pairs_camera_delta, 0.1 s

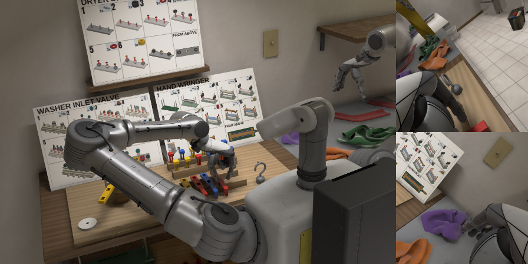R 528 -139 1563, 8 90 42, -46 -34 82, 104, tips 9 -10 133, 25 112 135, 7 113 135, -11 113 131. L 81 145 1447, 8 90 42, -94 21 -27, 8, tips 16 -34 134, 17 -68 135, 7 -47 80, -11 -43 71. Base. Camera 826, -8 -90 -42

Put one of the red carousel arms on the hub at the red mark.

R: position x=+0 y=+0 z=+0 rotation rx=-0.1 ry=+0.0 rz=+0.0 thumb thumb_x=+0 thumb_y=+0 thumb_z=+0 | L: position x=+0 y=+6 z=+5 rotation rx=-0.1 ry=-0.1 rz=-0.1 thumb thumb_x=+0 thumb_y=+0 thumb_z=+0 index index_x=+0 index_y=+0 index_z=+0 middle middle_x=+0 middle_y=+0 middle_z=+0 ring ring_x=+0 ring_y=+0 ring_z=-1 | base forward=+0 left=+0 turn_left=+0.0
